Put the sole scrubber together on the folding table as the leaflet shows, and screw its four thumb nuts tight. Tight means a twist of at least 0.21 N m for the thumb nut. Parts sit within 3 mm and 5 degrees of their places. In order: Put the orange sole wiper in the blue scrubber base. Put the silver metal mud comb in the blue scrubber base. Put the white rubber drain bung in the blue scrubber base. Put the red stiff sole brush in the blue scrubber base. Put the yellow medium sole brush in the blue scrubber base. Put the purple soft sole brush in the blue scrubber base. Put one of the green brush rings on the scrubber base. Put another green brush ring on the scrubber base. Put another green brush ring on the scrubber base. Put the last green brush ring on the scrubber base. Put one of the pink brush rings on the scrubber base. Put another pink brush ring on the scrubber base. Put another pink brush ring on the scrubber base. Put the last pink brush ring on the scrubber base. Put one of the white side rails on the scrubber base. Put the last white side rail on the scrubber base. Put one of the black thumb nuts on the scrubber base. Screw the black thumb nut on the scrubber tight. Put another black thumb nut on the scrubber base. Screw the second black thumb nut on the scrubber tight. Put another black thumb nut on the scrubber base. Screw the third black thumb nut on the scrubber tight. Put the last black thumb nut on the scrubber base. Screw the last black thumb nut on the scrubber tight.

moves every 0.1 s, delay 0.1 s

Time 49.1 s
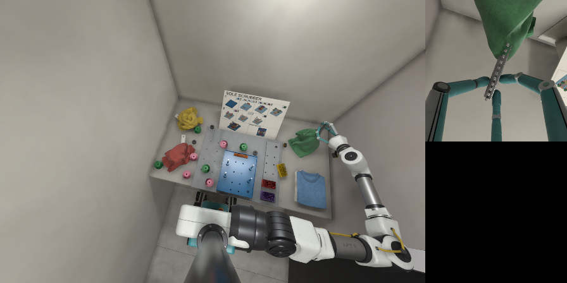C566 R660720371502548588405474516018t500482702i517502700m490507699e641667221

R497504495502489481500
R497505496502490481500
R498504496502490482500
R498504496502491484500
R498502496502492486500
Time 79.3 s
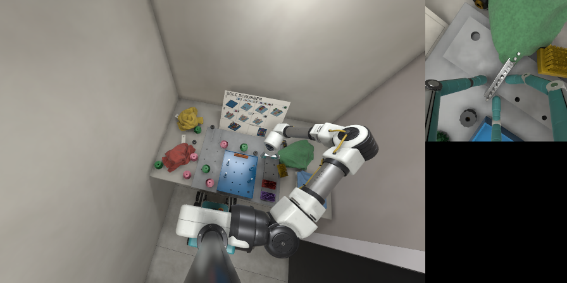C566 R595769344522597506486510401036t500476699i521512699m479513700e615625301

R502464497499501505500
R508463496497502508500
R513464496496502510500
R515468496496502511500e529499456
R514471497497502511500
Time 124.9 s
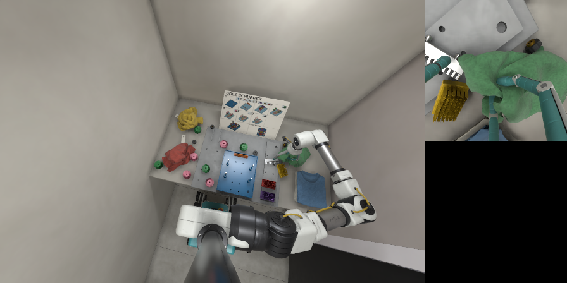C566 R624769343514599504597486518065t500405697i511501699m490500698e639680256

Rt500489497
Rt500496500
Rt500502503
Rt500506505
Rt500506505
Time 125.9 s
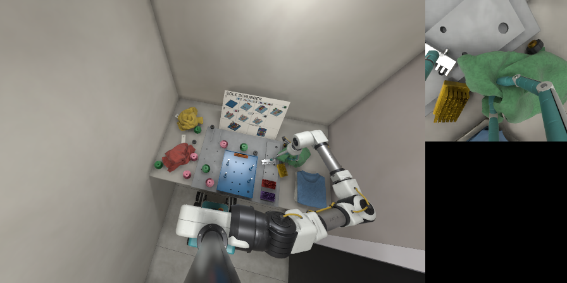C566 R624769343514599503597486518074t500391696i511501699m490500698e639680256

Rt500491493
Rt500495496
Rt500496497
Rt500496497
hold
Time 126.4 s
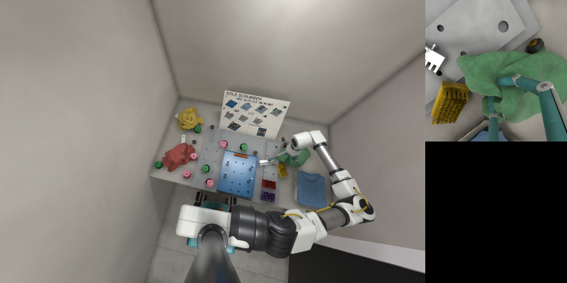C566 R624770342516599503597484518084t500376686i511501699m490500698e638680255

Rt500497497
Rt500498498
hold
R499498499
R499493499
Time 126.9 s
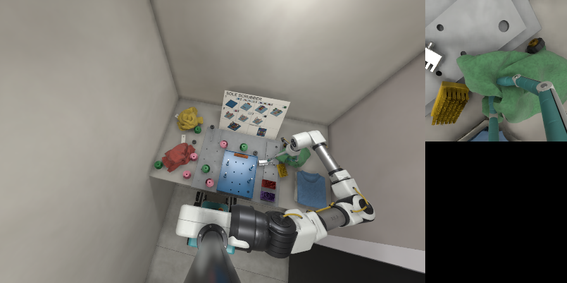C566 R624770342517599503597483518087t500372682i511501699m490500698e638680255

R501486500
R505477501500501501500
R509470501500503502500
R514465501500505504500
R517462502500506505500
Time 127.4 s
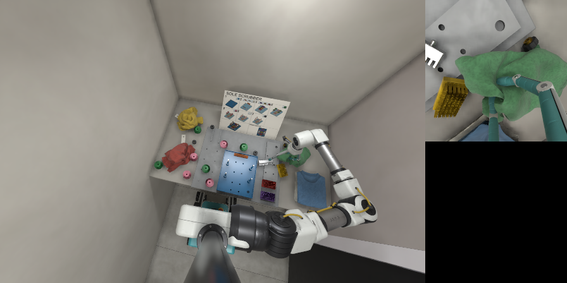C566 R626764342516599503597484516087t500372682i511501699m490500698e640677254

R519461503499506506500
R520460503499506507500
R521461503499507507500
R521462502499507507500
R522462504500507506500
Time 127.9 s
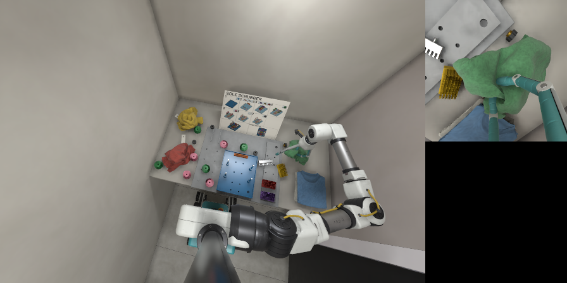C566 R633749344507600501599493508087t500372682i511500698m490501698e641672253

R523464507501507504500
R525467511502508501500
R525471515503508498500
R524473519504508496500
R523474522505508495500
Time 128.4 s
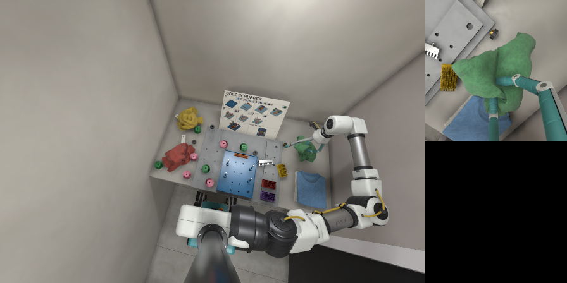C566 R643736348504600503600496497087t500372682i511500698m490501698e641669256

R523474523505508494500
R524474523505508494500
R525474523505508494500
R525475523505508494500
R524475523505508493500
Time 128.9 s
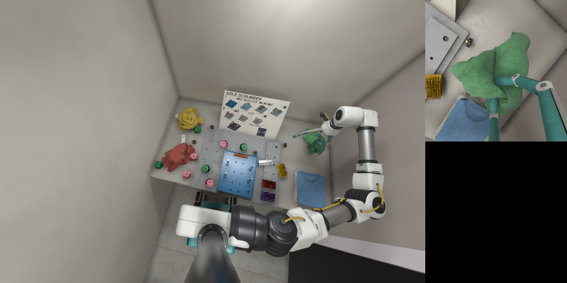C566 R654726358511599508598490486087t500372682i511499698m490501698e639668263

R523475523506508493500
R523475523506508493500
R522476522506508494500
R521478521505507494500
R519480520504507495500
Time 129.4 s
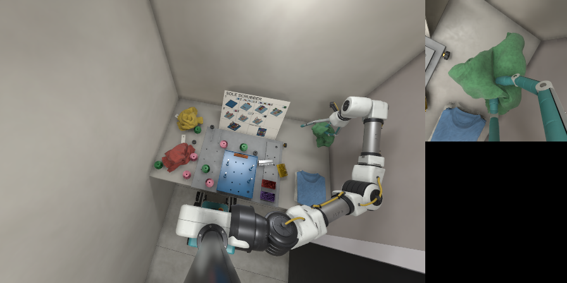C566 R665717368520597514595484474087t500372682i511499698m490501698e637665270

R515482517503506495500i487500496
R512485513503505496500
R508488510503503496500
R507491506
R503494503
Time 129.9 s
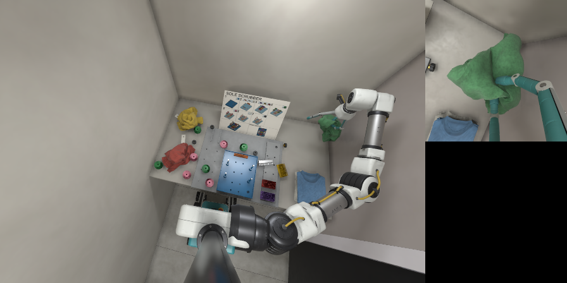C566 R672711374527595516592480466087t500372682i511499698m490502698e636663275

R501496501501501499500
hold
hold
R498498499
hold
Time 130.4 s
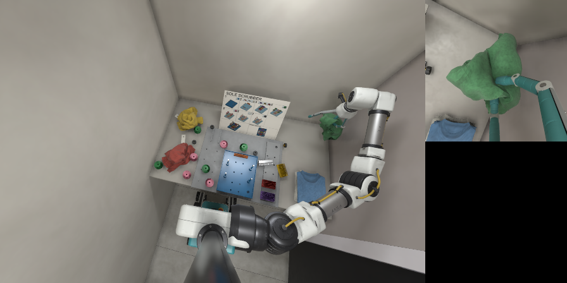C566 R673710375528595516591479465087t500372682i511499698m490502698e635662276

hold
hold
R497498498
hold
hold
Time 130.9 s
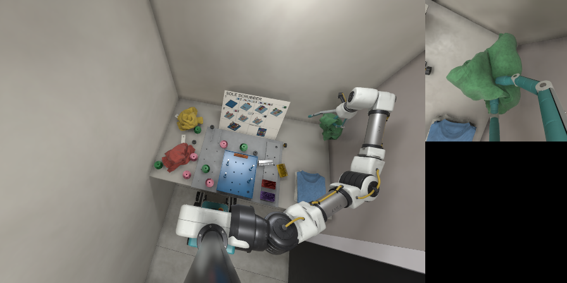C566 R673710375528595516591479465087t500372682i511499698m490502698e636662276

hold
hold
hold
hold
hold
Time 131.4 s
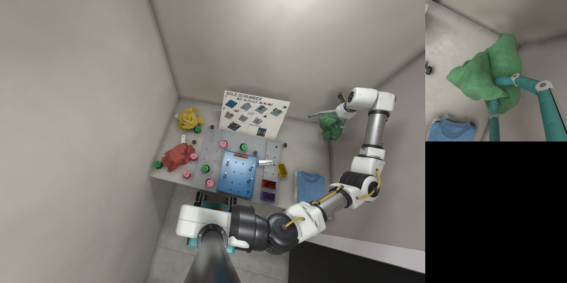C566 R673710375528595516591479465087t500372682i511499698m490502698e636663276

hold
hold
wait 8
R498502498499497500500
R497507497498494500500
R496513497496490499500
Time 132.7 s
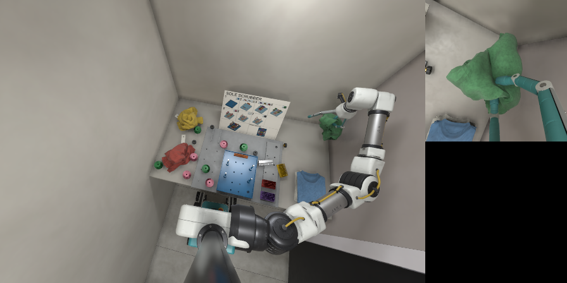C566 R672710375527595516592479467087t500372682i511499698m490502698e636663276

R496518497495486499500
R495522496494483499500
R495525496494481500500
R495527495494480500500
R495529494493479499500
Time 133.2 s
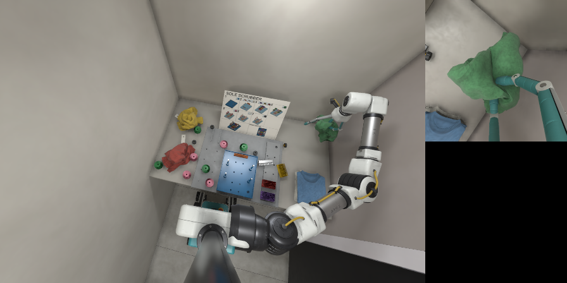C566 R671721373524596514597477491087t500372682i511499698m490501698e636665274

R495529495493479499500
R495529495493479499500
R495528495493479500500
R495528495493479500500
R495528496493479499500
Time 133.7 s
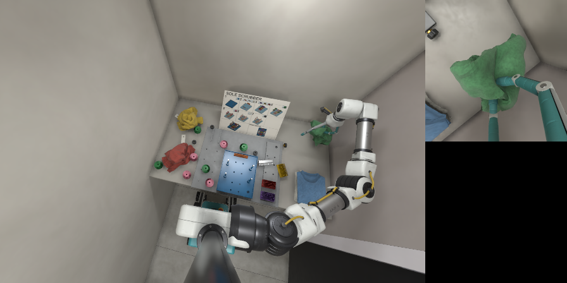C566 R669732372522597512595476519087t500372682i511500699m489500698e635668274

R495529496494479499500
R494530496494479499500
R492531494494480500500
R492534494494483500500
R492536493495487501500
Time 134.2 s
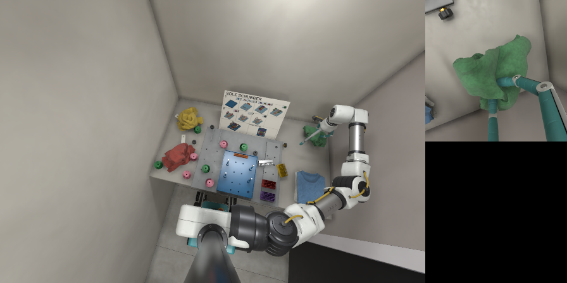C566 R666746370519598509584479550087t500372682i510501699m489499698e634673274

R494538492496491501500
R495537491497493501500
R495535491498494501500
R495532492499495501500
R495527494499496501500
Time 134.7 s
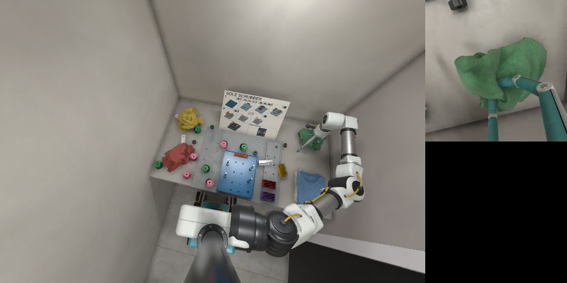C566 R664762366517598506578483560087t500372682i510502699m490499698e633678274

R496521495499497501500
R497516497499498501500
R498511497
R499506498
hold
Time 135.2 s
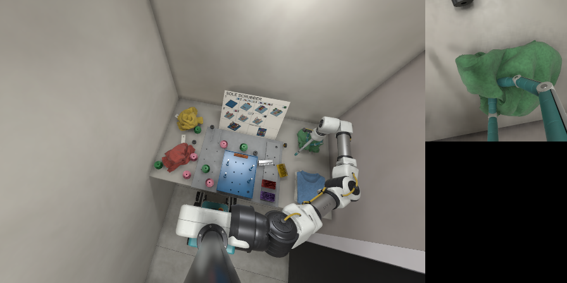C566 R663769365515599505577485562086t500372682i510502699m490499698e632680275

hold
hold
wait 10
Ri501504500m499508502
Ri508509501m493512502
Ri514512504m487514504
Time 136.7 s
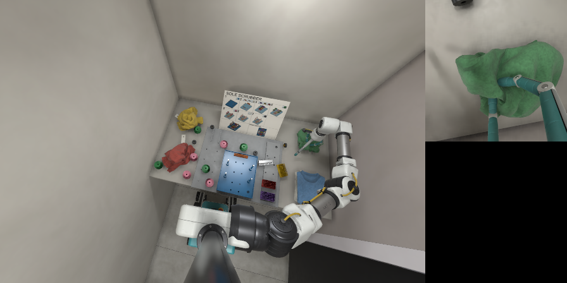C566 R663770365515599505577485562089t500372682i512505699m488502699e632681275

Ri515510504m486511504
Ri516509503m484510503
Ri516509502m484510502
Ri515508501m485509501
Ri513508500m486508500
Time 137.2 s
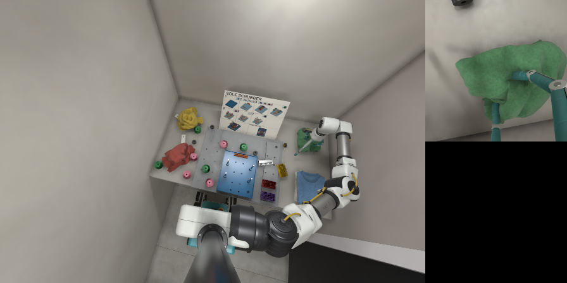C566 R663770365515599505577485562130t500372682i538521704m463522704e632681275

Ri511507499m488507499
Ri511506498m489506498
Ri511506498m489506498
Ri511506497m489506497
Ri511507497m489506497
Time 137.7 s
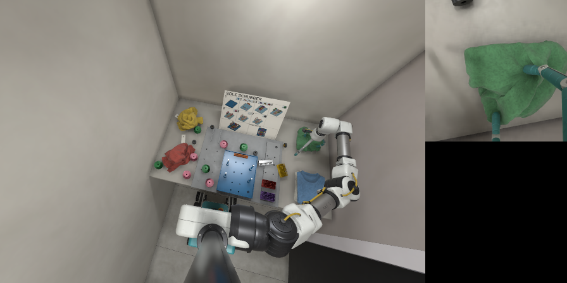C566 R663769365515599505577485562154t500372682i552530702m447530702e632681275

hold
hold
Rm499501500
R498494499
R498487499
R498478500
